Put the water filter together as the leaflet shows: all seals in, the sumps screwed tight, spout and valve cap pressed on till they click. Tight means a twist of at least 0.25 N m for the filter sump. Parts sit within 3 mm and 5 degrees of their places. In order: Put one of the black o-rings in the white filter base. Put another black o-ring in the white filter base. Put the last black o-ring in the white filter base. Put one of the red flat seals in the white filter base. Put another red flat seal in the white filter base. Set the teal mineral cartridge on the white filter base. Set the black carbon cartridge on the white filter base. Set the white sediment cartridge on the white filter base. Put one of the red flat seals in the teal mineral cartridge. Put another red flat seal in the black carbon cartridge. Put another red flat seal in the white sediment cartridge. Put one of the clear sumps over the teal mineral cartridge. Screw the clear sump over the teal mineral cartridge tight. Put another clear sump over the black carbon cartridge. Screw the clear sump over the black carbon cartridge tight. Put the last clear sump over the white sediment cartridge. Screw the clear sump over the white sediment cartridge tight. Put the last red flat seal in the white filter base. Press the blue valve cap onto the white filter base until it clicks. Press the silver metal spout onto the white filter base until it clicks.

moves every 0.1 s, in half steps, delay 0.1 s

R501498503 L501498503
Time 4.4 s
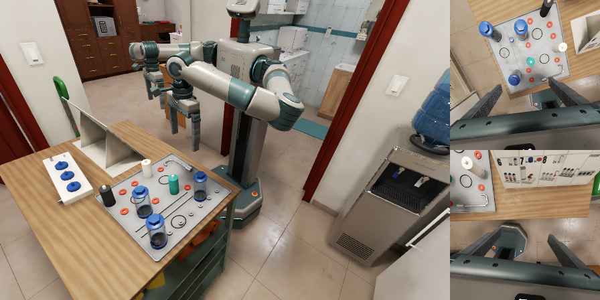C536 R416624509500600500432500574128e376575582 L472611408500600500432500574128e553568397

Re500486500
Re498464505 Le494502499
R502498501e498442510 Le497502501
Re500430511
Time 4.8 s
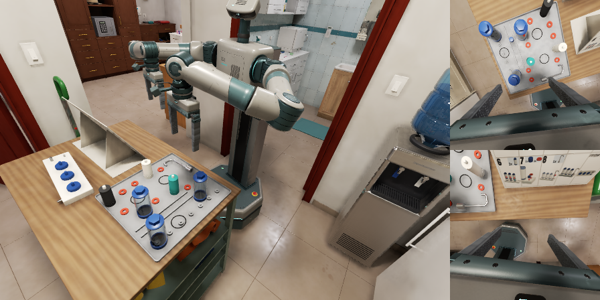C536 R416624509500600500432500574128e376570583 L472611408500600500432500574128e552568397

Re501428512
Re503434508
Re506432507
Re507432503
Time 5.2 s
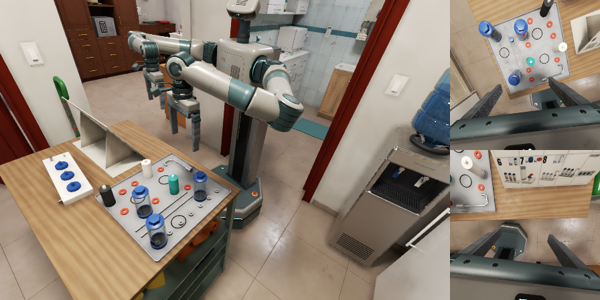C536 R416624509500600500432500574128e376558584 L472611408500600500432500574128e552568397

Re511432500
Re510440502
hold
hold
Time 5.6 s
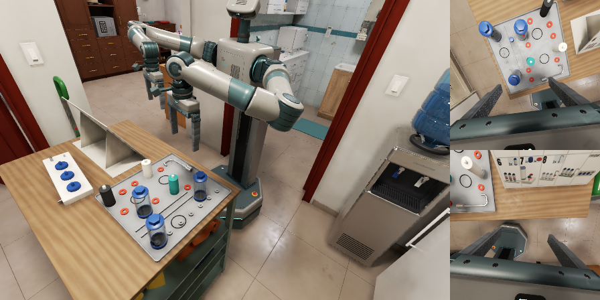C536 R416624509500600500432500574128e378548585 L472611408500600500432500574128e552568397

hold
hold
B501500502
B504500510
B509499523
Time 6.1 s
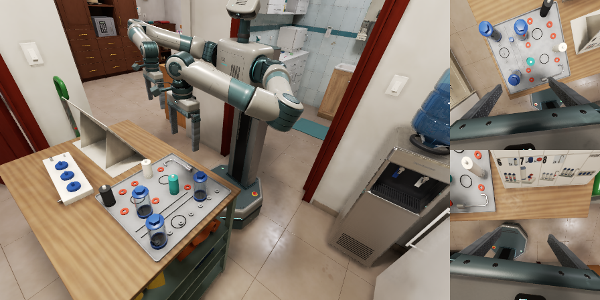C536 R416624509500600500432500573128e377547583 L472611407500600500432500573128e553568397

B514498537
B519498550
B523499561
B526499570
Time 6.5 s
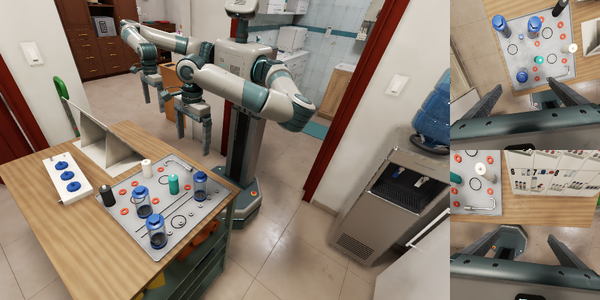C536 R417624492500600500424500565128e370547557 L485611397500600500424500565128e569568396

B528499576
B529498579
B530498579
B529498577
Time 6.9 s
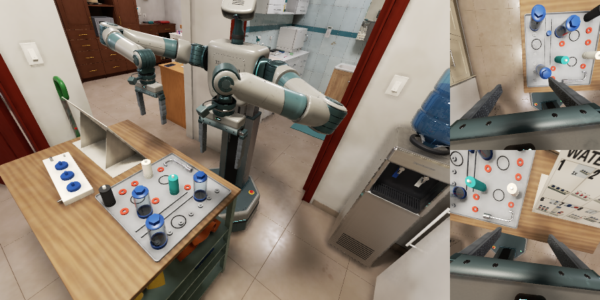C536 R427624460500600500412500547128e366547513 L513611382500600500412500547128e596568400

B527499571
B523499564
B520499554
L502496505 B515499542
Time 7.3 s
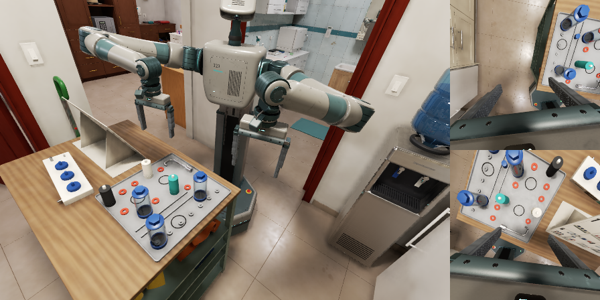C536 R440624433500600501404500529128e370547476 L540611374500600500404500529128e617568407

B510499528
B505499514
hold
hold
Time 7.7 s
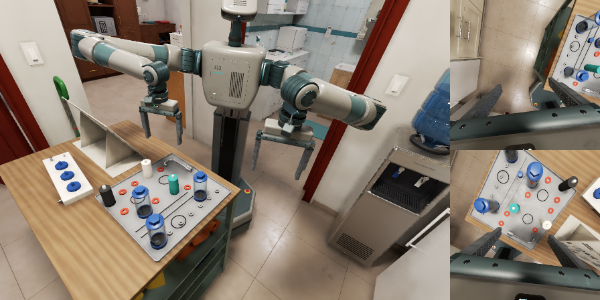C536 R447624424500600500402500522128e373547465 L551611372500600500402500522128e623568410

hold
hold
hold
R501484503e501504498 L513498501e509490504
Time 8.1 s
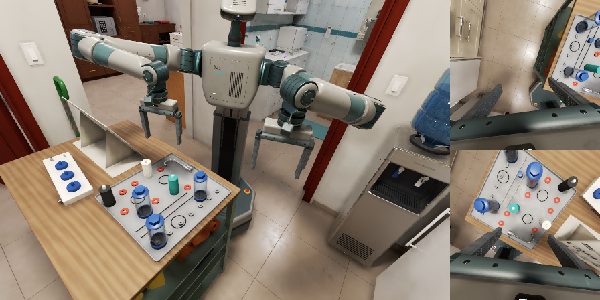C536 R446624425500600500402500522128e372547465 L550611373500600500402500522128e623568410

R498476504500502500489e502490501 L528498502e522476514
R497502503500514500500e500502500 L555496500e545462527
R493546501500526500489 L574498501e558466537
R491592500500536500500 L580498499
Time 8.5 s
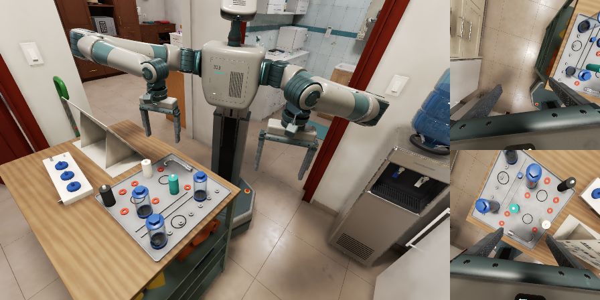C536 R446622425500600500403500524117e372546466 L554611372500600500403500522128e626565412

R489614500500540500488 L571498499
R489626500500542500500 L551498499
R489630500498544499489e499572488 L532496501
R490628502498544499500 L516496503
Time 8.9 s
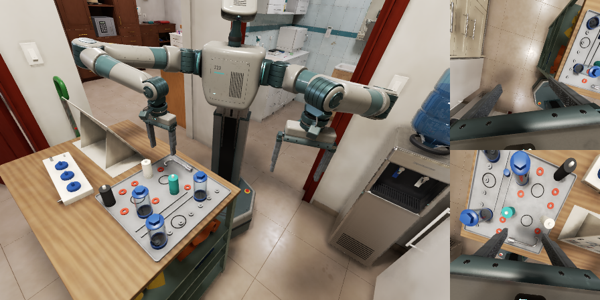C536 R445642424500600501412499548083e371560464 L567611372500600500402500522128e636563419

R489622504497542501491
R491614505497538501500
R491602505497534501500
R495582502498522499500
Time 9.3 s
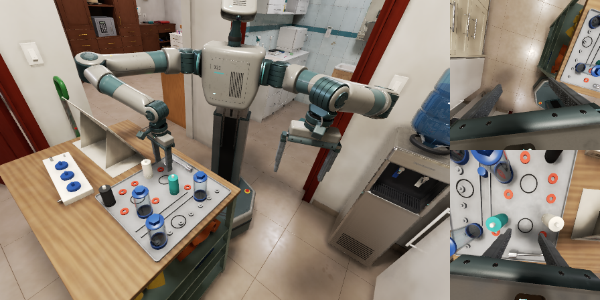C536 R443661424500600501425499566074e372569463 L569611372500600500402500522128e637563419

R495560502
R499538502
R499520502
hold
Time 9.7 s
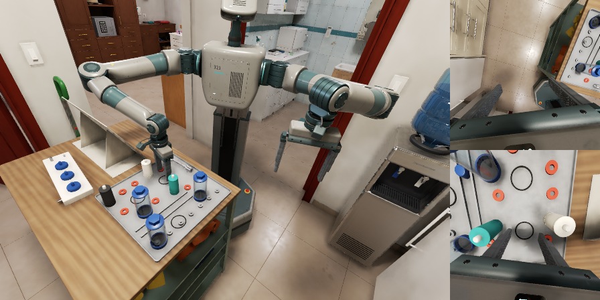C536 R442674424500600500432500573074e372577463 L569611372500600500402500522128e637563419

R500500500500500500500
hold
R501498503
hold
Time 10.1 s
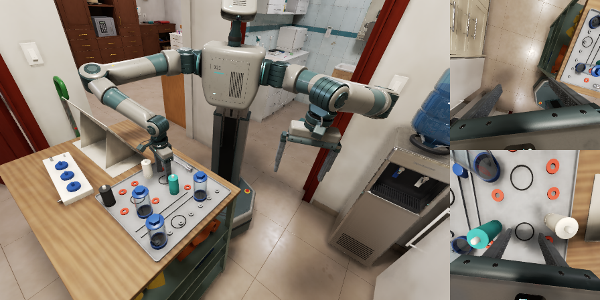C536 R442674424500600500432500573074e372578462 L569611372500600500402500522128e637563419

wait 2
L500498504
R500498504 L500496504
Re501496498
hold
R499498502
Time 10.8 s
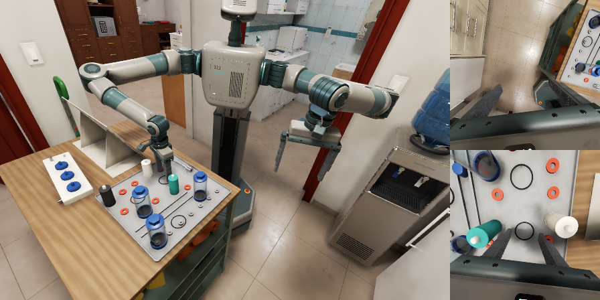C536 R442674425500600500432500573074e372577462 L569611372500600500402500522128e637563420

R499498502
hold
R499504502
R501516503
R502528501
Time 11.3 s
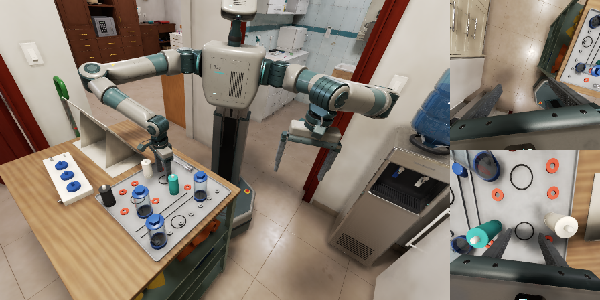C536 R442675425500600500432500573074e372577462 L569611372500600500402500522128e637562420

R502536501 L498498504
R500532500
R497522501
hold
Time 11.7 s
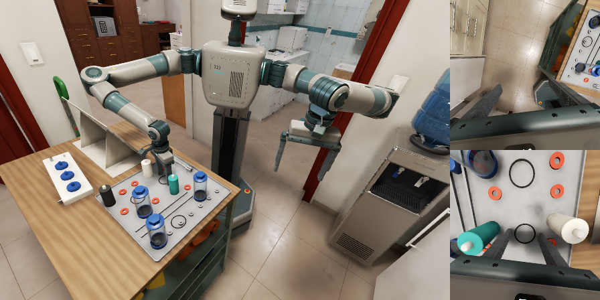C536 R443681424500600500432500573074e373581462 L569611372500600500402500522128e637562420

hold
hold
R499498502500500500479
hold
hold
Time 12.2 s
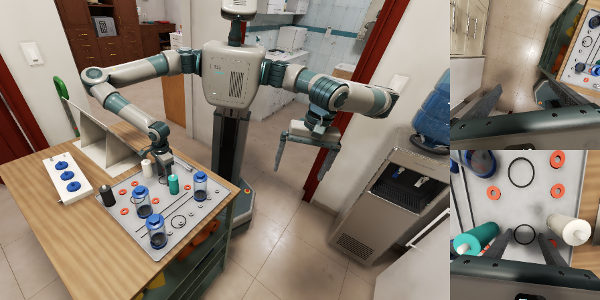C536 R442681424500600500432500573059e373581462 L569611372500600500402500522128e637562420

hold
R501496503
R499486502500500500493
R499470502500500500504
R499454502
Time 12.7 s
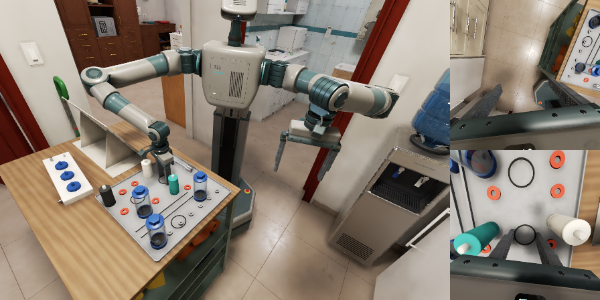C536 R442680424500600500432500573059e373580462 L569611372500600500402500522128e637562420

R501444503e496464500
R501450503
R501462503
hold
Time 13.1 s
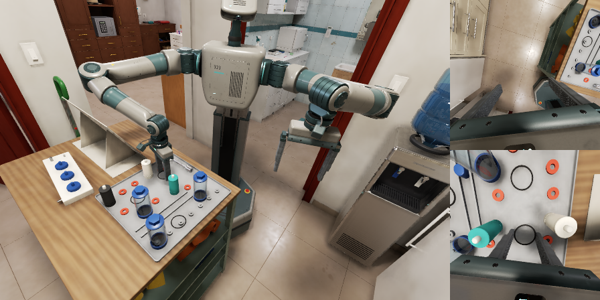C536 R443672424500600500432500573059e372575462 L569611372500600500402500522128e637563420

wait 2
R499498502
hold
R501494503
R499480502
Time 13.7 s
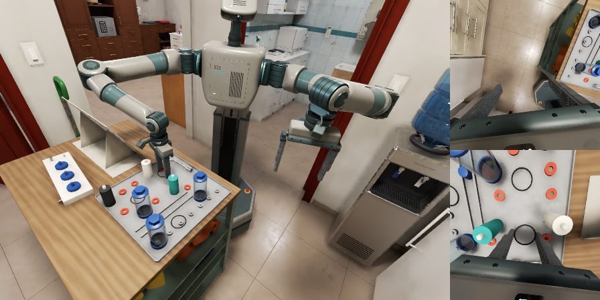C536 R442670424500600501432500573059e372574462 L569611372500600500402500522128e637563420

R497458501
R485426493
R470398484500502500500
R446388469501508498500e475434535
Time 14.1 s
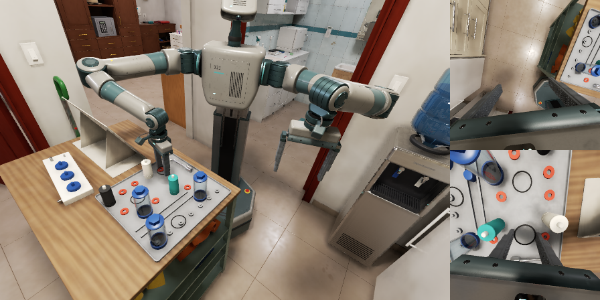C536 R441662424500600500432500573059e370569465 L569611372500600500402500522128e637563420

R429394457503516497500
R412412447503520497500
R403430439503522497500
R390446437502522496500
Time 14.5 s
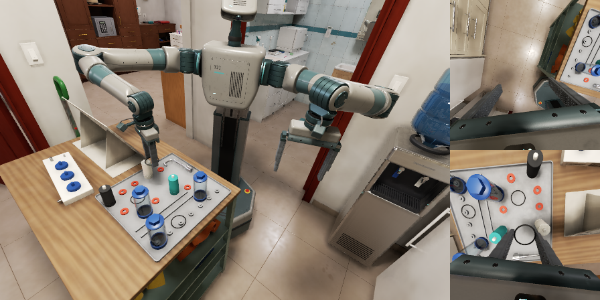C536 R429645416502600502439500579059e366560471 L569611372500600500402500522128e637563420

R382456440502522496500
R375464452502522496500
R369472465502522496500e482498529
R364478476502524496500e483496532
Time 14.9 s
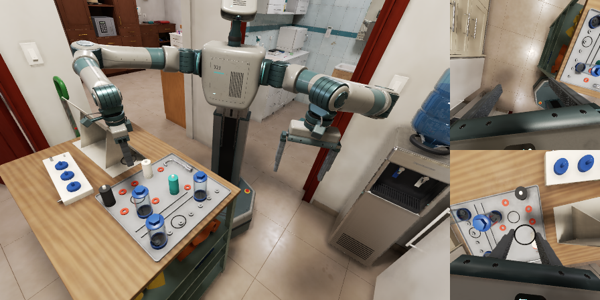C536 R412638406505600503448500585059e363559476 L569611372500600500402500522128e637563420

R361484483502524496500
R358490493502522496500
R359492502502522496500
R362500510502522496500
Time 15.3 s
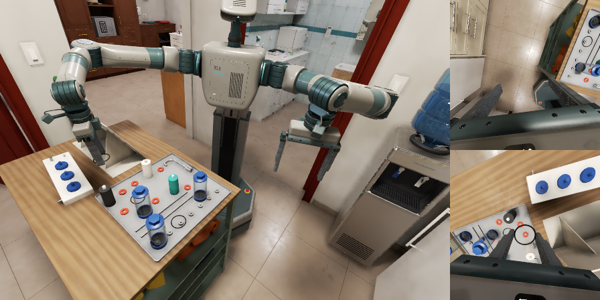C536 R388635402509600504460500592059e360559482 L569611372500600500402500522128e637563420

R365506516502522496500
R369516522502522496500e491510520
R370524531501522498500
R376540543501524498500
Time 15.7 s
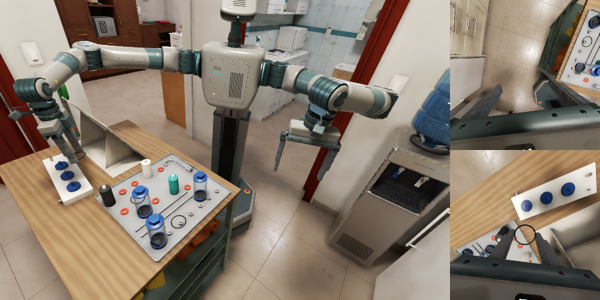C536 R362637404513599504474500597059e356562488 L568611372500600500402500522128e637563420

R382552552500524496500
R393564562500524496500
R400574567500522496500
R406580572501522498500
